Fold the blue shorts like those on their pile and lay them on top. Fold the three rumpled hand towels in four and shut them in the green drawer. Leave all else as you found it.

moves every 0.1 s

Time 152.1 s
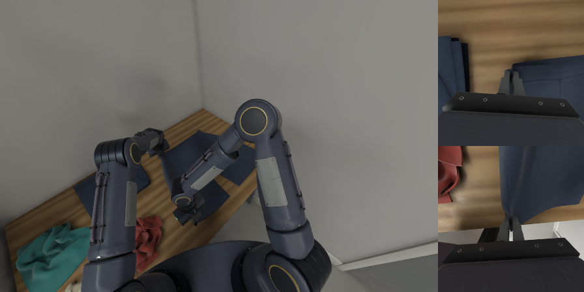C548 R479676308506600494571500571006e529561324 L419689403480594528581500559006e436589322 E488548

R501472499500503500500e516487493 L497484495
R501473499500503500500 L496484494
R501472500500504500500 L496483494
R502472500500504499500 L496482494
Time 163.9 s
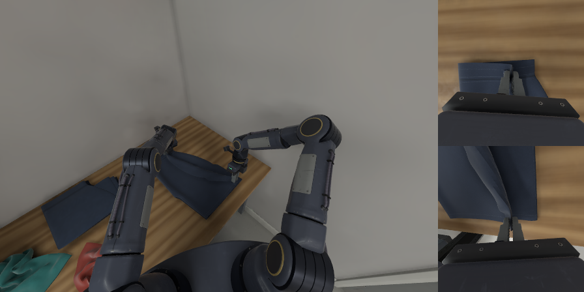C548 R525691361488596475567526570006e577583335 L425693410468592523576510564006e446603326 E488548

R504513505e502514505 L501506501
R502506503
L500500499
R500499499
hold
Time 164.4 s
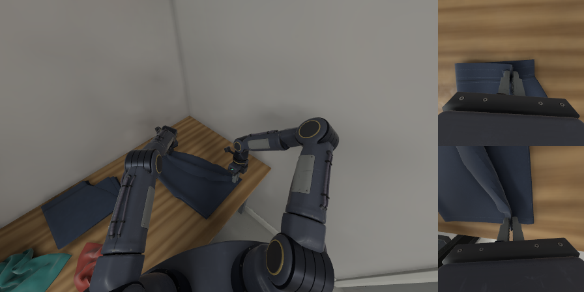C548 R526694362488596476567526570006e577587336 L426694411468592523576510564006e446606327 E488548

hold
hold
L499499499
R499499499
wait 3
R500499499500500500510 L500499499500500500511
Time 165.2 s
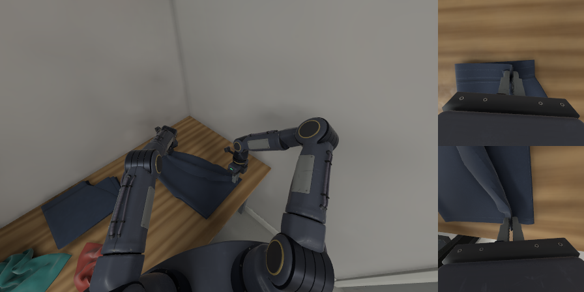C548 R526694362488596476567526570006e577587336 L425694411468592523576510564006e446606327 E488548

R501499500500500500527 L500499499500500500527
L501499499
R501499500501500500540 L501499500500500500540
R501498500501500500538 L501499500500500500529
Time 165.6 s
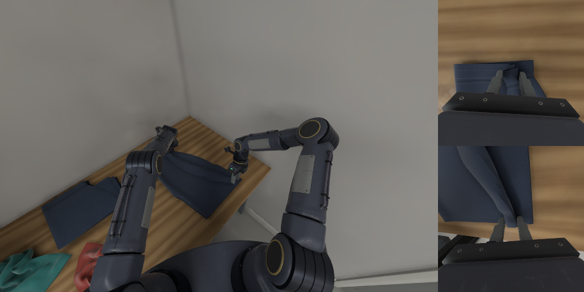C548 R526694362488596476567525570034e577587336 L426694412468592523576510564042e446606327 E488548

R501498500 L501500499
hold
hold
hold
R501500502501500499500 L503499500501501499500
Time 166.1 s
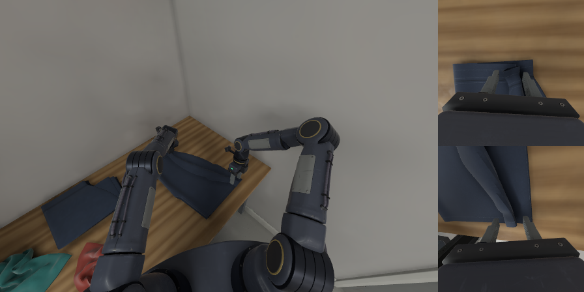C548 R527694363488596476567525570050e577587336 L426695412468592523576510564050e447607327 E488548

R503501505501500498494 L508500501501502499495
R504502508503500497500 L513500503502502498500
R505502511504500497492 L515501504502503498492
R506500512504500497500 L515500506502503498500
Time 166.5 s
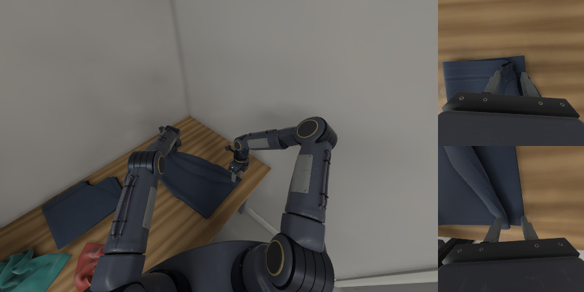C548 R529695367492598480568520571042e576587337 L432695414472592526579507561042e448607327 E488548

R506500512503500497500 L515499508502503498500
R507500513503500497500 L515499509503502499500
R507500513503500497495 L515499508503502499496
R506499513503500497500 L515499508502502499500
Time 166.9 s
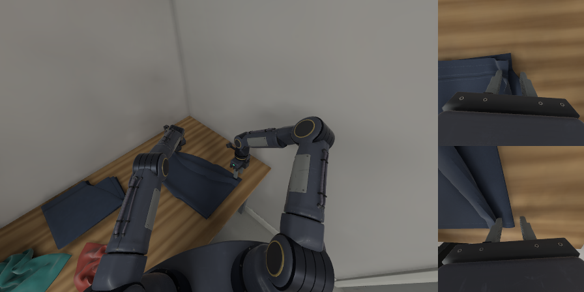C548 R531695372496599484568515571037e574587337 L437695417474592530580504559038e450610327 E488548

R505499512503500497500 L515499508502502499497
R504499512503500497500 L515500507502503499500
R502498512504500497500 L515498506503503499500
R500494511504500497500 L514494504502503499500
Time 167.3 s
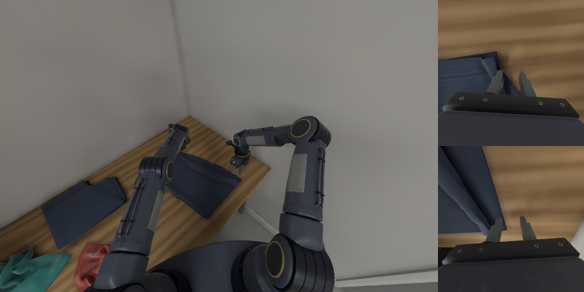C548 R533695378501599489569508572037e572587338 L445695421477591534583500556035e453615327 E488548

R499489509504500497503 L513490502501503499500
R498486507504500497500 L511487500500503500500
R497485506503500497500 L509485499500503500500
R497486504502500497500 L507486499
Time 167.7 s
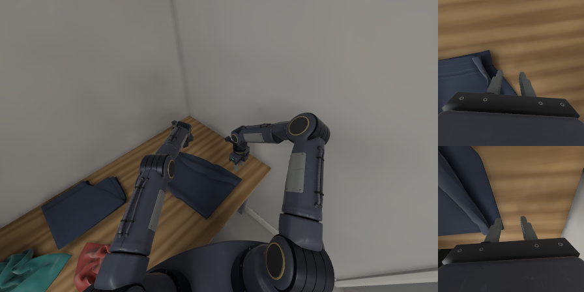C548 R532689382505600493569502572040e569583338 L449690422479591535585500552035e455612327 E488548

R498490502502500498495 L504490498
R499494500 L502496497
hold
R499499499500500500505
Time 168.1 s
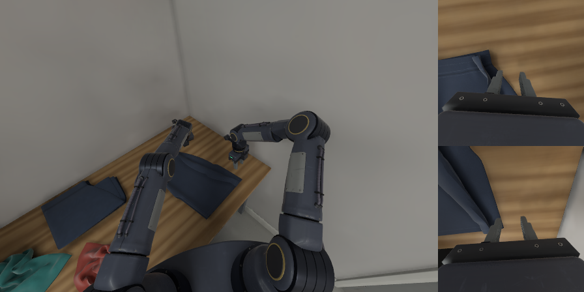C548 R532688382506600495569500572040e568581337 L450688422479591535585500552035e455610327 E488548

hold
hold
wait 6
L499498497
hold
